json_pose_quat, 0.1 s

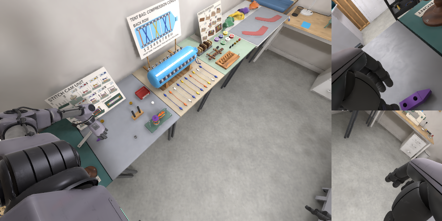R 455 -425 329, 0 0 -100, 100 0 0, 96, tips 15 -12 123, 26 105 124, 5 106 125, -16 106 122, -40 102 103. L 67 552 47, 0 1 -100, 0 100 1, 29, tips 15 -24 124, 22 -69 125, 5 -69 125, -11 -41 66, -27 -38 60. Base. Head 45 62. Camera 205 45 916, 33 33 -88, 71 -71 0
{"right": {"position": [0.455, -0.425, 0.329], "rotation": [0.000, -0.707, -0.707, 0.000], "gripper": 0.096, "thumb": [0.015, -0.012, 0.123], "index": [0.026, 0.105, 0.124], "middle": [0.005, 0.106, 0.125], "ring": [-0.016, 0.106, 0.122], "little": [-0.040, 0.102, 0.103]}, "left": {"position": [0.067, 0.552, 0.047], "rotation": [0.001, 0.002, -1.000, -0.003], "gripper": 0.029, "thumb": [0.015, -0.024, 0.124], "index": [0.022, -0.069, 0.125], "middle": [0.005, -0.069, 0.125], "ring": [-0.011, -0.041, 0.066], "little": [-0.027, -0.038, 0.060]}, "base": [0.000, 0.000, 0.000], "head": [0.786, 1.083]}

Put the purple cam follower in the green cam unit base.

{"left": {"position": [0.048, 0.565, 0.042], "rotation": [0.003, 0.002, -1.000, -0.004], "thumb": [0.015, -0.024, 0.125], "index": [0.023, -0.069, 0.125]}, "head": [0.788, 1.080]}
